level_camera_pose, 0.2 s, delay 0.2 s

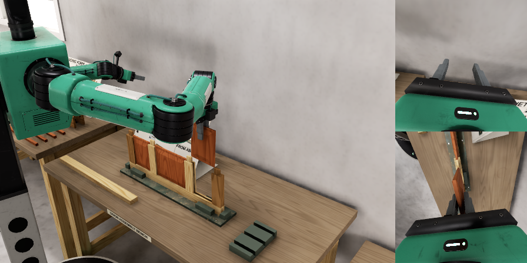R -3 663 1257, -4 100 4, 67 0 75, 15. L -328 664 1920, 61 42 67, 74 -1 -67, 60. Base. Camera 1775, -1 46 89, 100 3 0
R499666564496600504567500575015 L418666730561542567574499433060 B500500500

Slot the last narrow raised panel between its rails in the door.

R499668564496600504567500575000
